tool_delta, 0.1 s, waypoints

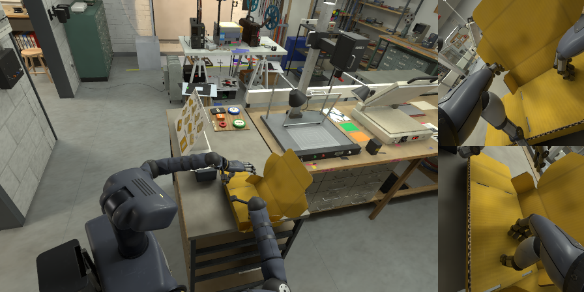R 233 982 704, 0 100 0, 34 0 94, 44, tips 15 17 125, 21 77 125, 4 76 125, -12 76 122, -28 79 110. L 177 914 855, 26 96 8, -92 27 -29, 96, tips 15 37 106, 21 -130 107, 4 -130 108, -13 -130 104, -30 -123 86. Base. Camera 1860, 5 63 77, 100 -8 0

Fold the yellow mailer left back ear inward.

R500499506500500500502t500498501i500500500m500500500r500500500l500499500 L501497504496500500500t500499500i500500500m500501500r500500501l499498498 B500500500
